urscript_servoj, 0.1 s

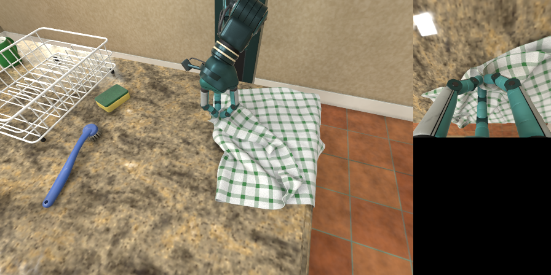R joints -20 39 92 -35 -101 -136, 584 117 68, 7 1 -100, -78 62 -4, 5, tips 0 -6 152, 11 6 152, -12 7 151. Torso joints 675. Camera 988 247 498, -57 -24 -79, -34 94 -4
servoj([-0.3497, 0.6752, 1.6116, -0.6027, -1.7648, -2.3786])
rq_move(247)
set_thumb([0.000, -0.006, 0.152])
set_index([0.011, 0.006, 0.152])
set_middle([-0.012, 0.007, 0.151])
set_torso([0.675])

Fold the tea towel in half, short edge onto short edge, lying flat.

servoj([-0.3498, 0.6745, 1.6253, -0.5972, -1.7685, -2.3925])
rq_move(203)
set_thumb([0.000, 0.021, 0.132])
set_index([-0.024, -0.014, 0.122])
set_middle([0.020, -0.011, 0.124])
